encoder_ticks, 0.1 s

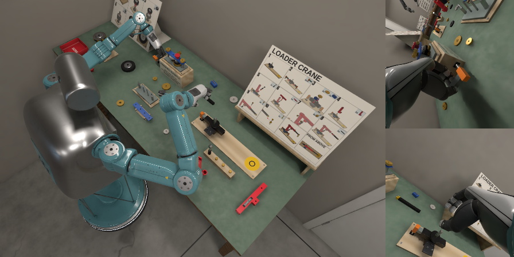R joints 102 64 -40 124 68 -95 53, 534 -293 234, 33 7 -94, 95 -5 32, 34, tips 15 22 124, 24 71 125, 6 71 125. L joints 94 25 -40 48 85 -92 -82, 699 218 58, 29 -3 -96, 8 100 -1, 10, tips 16 -36 123, 24 -61 124, 7 -61 124. Torso joints 148. Base. Camera 78 -740 1043, 35 39 -85, 74 -68 0
3206,2782,1591,3464,2822,971,2647,34,15,22,124,24,71,125,6,71,125,3123,2331,1597,2598,3013,1002,1113,10,16,-36,123,24,-61,124,7,-61,124,148,0,0,2048

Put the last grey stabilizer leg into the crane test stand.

3132,2958,1669,3527,2940,1092,2586,34,15,22,124,24,71,125,7,71,125,3118,2401,1617,2719,3061,982,1257,0,18,-59,113,22,-49,120,6,-50,119,148,0,0,2048
